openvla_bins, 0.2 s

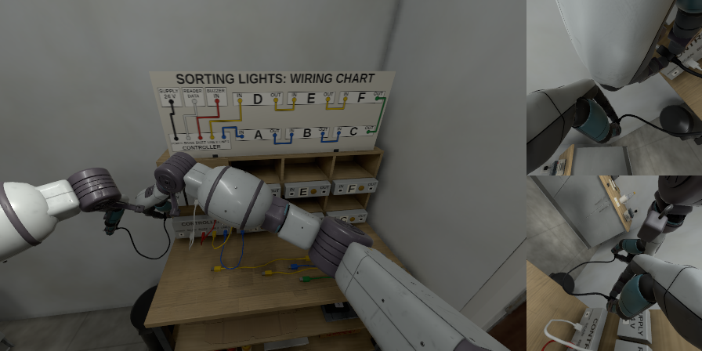R -345 134 672, -3 55 84, -100 4 -6, 0, tips 23 44 153, 26 70 155, 9 56 79. L -504 172 641, -41 85 34, 28 47 -84, 0, tips 22 -46 153, 25 -73 154, 8 -56 78. Base. Head 0 29. Camera 694, 0 -88 -48

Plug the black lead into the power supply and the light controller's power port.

127 125 142 127 126 125 0 128 128 128 128 128 128 128 128 128 132 121 144 137 129 125 0 128 128 128 128 128 128 128 128 128 128 128 128 128 128
